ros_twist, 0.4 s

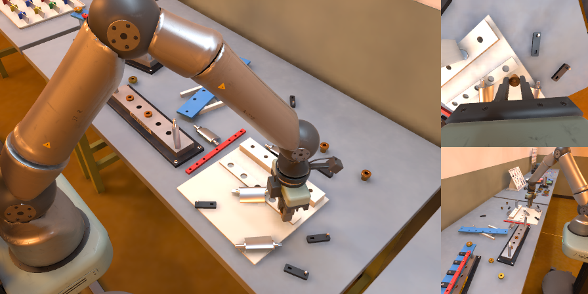R 464 -285 54, 0 0 -100, -50 -87 0, 23. Camera 24 -570 782, 46 52 -72, 75 -66 -1

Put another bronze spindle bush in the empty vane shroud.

twist: {linear: {x: -0.003, y: 0.015, z: 0.043}, angular: {x: 0.00, y: 0.00, z: 0.00}}
gripper: {position: 0.000}
